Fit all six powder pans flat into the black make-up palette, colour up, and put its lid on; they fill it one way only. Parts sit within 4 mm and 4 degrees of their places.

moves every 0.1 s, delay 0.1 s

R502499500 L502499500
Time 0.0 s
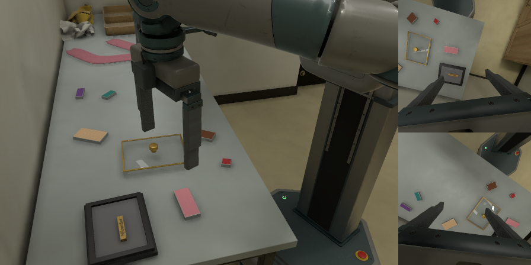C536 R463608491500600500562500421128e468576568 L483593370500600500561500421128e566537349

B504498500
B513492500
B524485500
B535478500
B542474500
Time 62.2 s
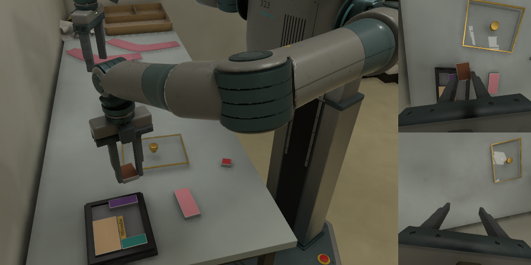C536 R416613502501600500488500401090e438561582 L453644401500600500589500546041e517555350

L477501470500508501500e497504503
L479503470500508501500
L480506472499508501500
L484511477499507501500
L488514482500505501500
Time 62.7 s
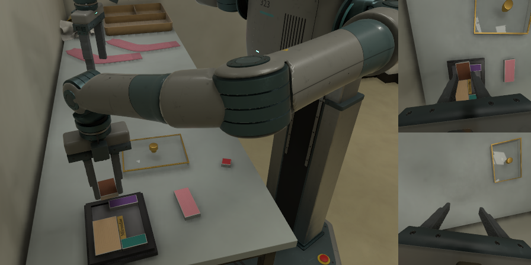C536 R416613502501600500488500401090e438561582 L443645388500600500594500534041e516558351

L492516489
L495515493500501500500
L497512498
L499508499
hold
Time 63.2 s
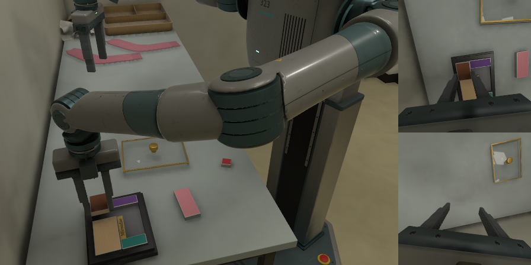C536 R416613502501600500488500401090e438561582 L439652384500600500595500531041e515562353

hold
hold
hold
L501501500
L500504500500501500500
L500506500
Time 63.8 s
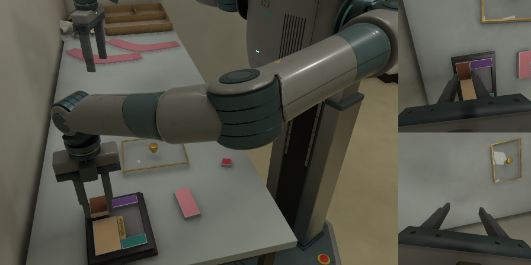C536 R416613502501600500488500401090e438561582 L439653384500600500595500531041e515563353

L501506499
L502504499
L503503498
L503501498
L503501498
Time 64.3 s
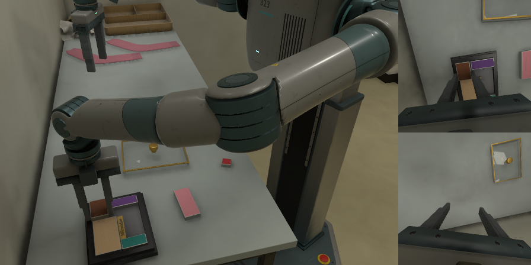C536 R416613502501600500488500401090e438561582 L439656384500600500595500530041e515564353

hold
hold
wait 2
L502498500
L503498500
hold
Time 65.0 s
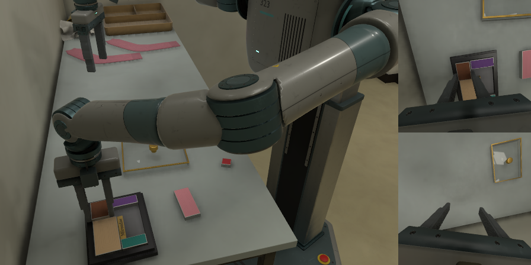C536 R416613502501600500488500401090e438561582 L439656384500600500595500530041e515564353

L502499500
L501500500
L501501500
L501502500
L501503500
L501499500
hold
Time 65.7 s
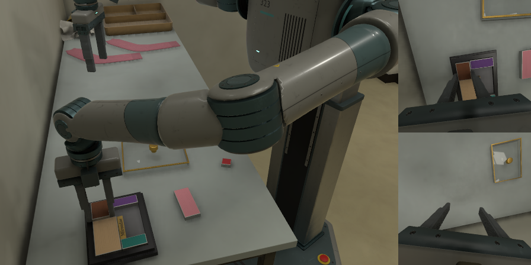C536 R416613502501600500488500401090e438561582 L439656384500600499595500530040e515565353

hold
L502499500
hold
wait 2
L501499501
L501499502
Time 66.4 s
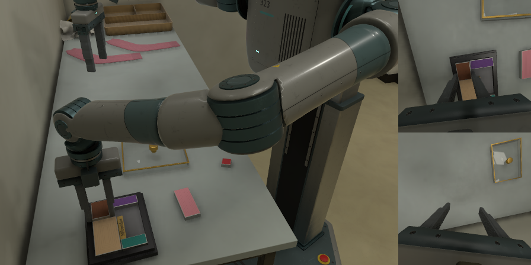C536 R416613502501600500488500401090e438561582 L440656384500600500595500530041e515564353

hold
L501500501
L501500500
L501501500
L502502500
L502503500
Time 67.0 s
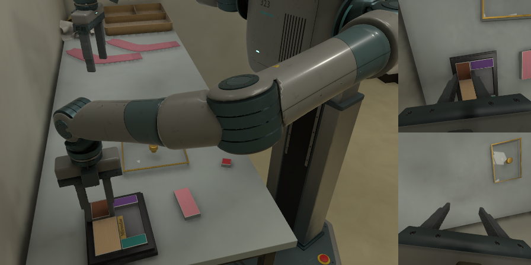C536 R416613502501600500488500401090e438561582 L439657384500600500595500530041e515565353

hold
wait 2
L501499499
hold
hold
L501499500500500500514
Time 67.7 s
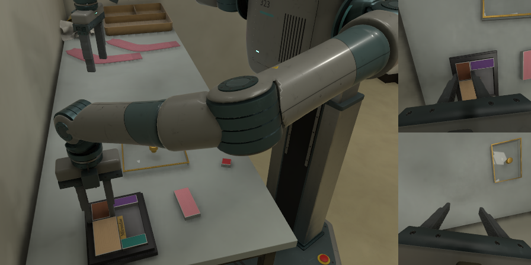C536 R416613502501600500488500401090e438561582 L439657384500600500595500530041e515565353

L501499500500500500507
hold
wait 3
L501498500
L501496501
L501491502
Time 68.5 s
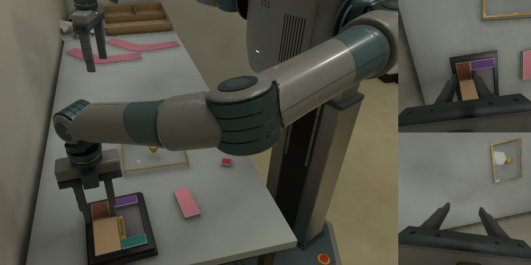C536 R416613502501600500488500401090e438561582 L439657384500600500595500530048e515565353

L501487502
L501487502
L502489501
L504489502500501501500
L506485502
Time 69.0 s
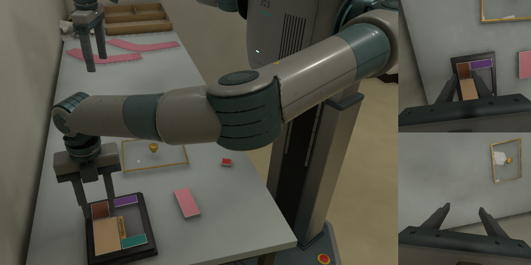C536 R416613502501600500488500401090e438561582 L439653385500600500595500530048e515562353

L510482506500503500500
L515481510500503500500
L522486516500505500500
L529492520500505500504
L534495522501506499500
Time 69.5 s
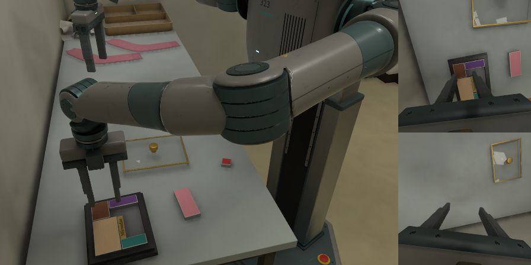C536 R416613502501600500488500401090e438561582 L445647389499600499597501525048e518557349

L536496522501506499497
L536495523501506499500
L536494523500506500500
L536493523500506500500
L536493523500505500500e505491496
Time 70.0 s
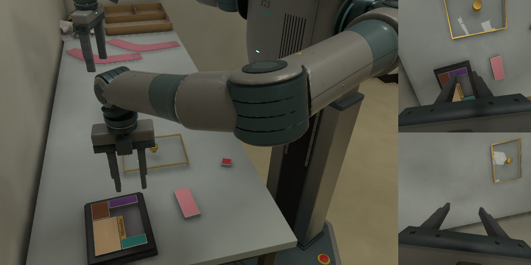C536 R416613502501600500488500401090e438561582 L460645399499600499599501517049e523555345

L535494523500505499500
L535495523501506499500
L535495524501506499500
L535496525501506499505
L535497525500506499500
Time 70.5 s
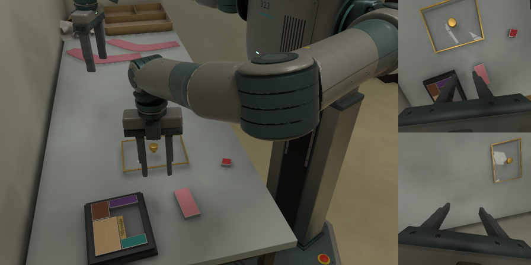C536 R416613502501600500488500401090e438562582 L474643409499600500600501508049e524552344

L535498524500506499497
L536500523500506500500
L537503523500506500500
L538506523500506500500e493504506
L538507524500506499500
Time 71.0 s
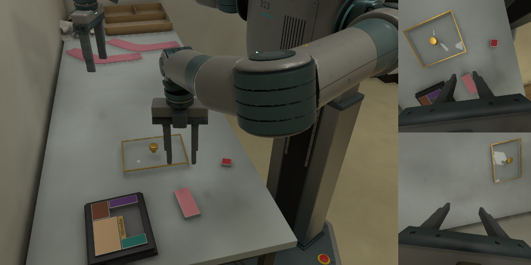C536 R416613502501600500488500401090e438562582 L489643420499600499600501499051e522552346

L537507525501506499500
L537507525501506499500
L537506524501506500504e488508513
Re499502499 L536505523500506500500
L535505522500505500500
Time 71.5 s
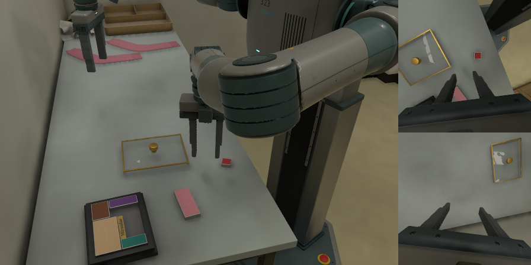C536 R416613502501600500488500401090e438560582 L505646430500600500599500490055e517555351

L532508521500505500497
L526512517500504500500
L520519512500503499500
L514521508500502499500
L509520505
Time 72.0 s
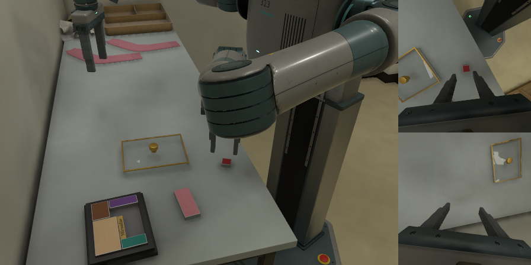C536 R416613502501600500488500401090e438561582 L516652438500600500599500484052e512564357

L505514504
L503510503
hold
hold
hold
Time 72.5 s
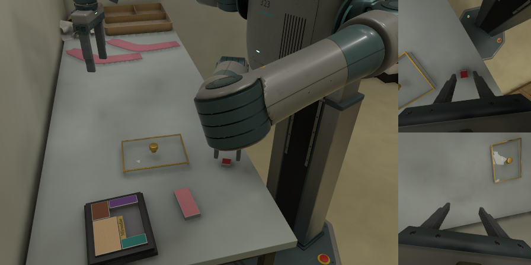C536 R416613502501600500488500401090e438561582 L518657439500600500599500483052e511568358

hold
L501501500500501500497
L501502500500501500495e499498501
L500505501
L499508501500501501495
L499509501
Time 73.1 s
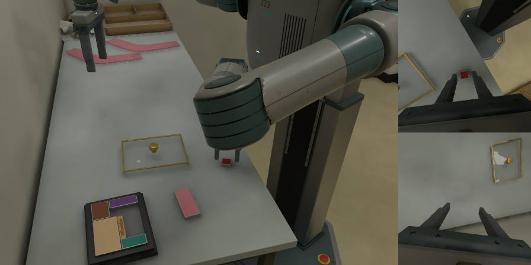C536 R416613502501600500488500401090e438561582 L517659440500600499598500482042e511568359

L500509501500500500494
L501507500500500500500
L501505500
L501503499
hold
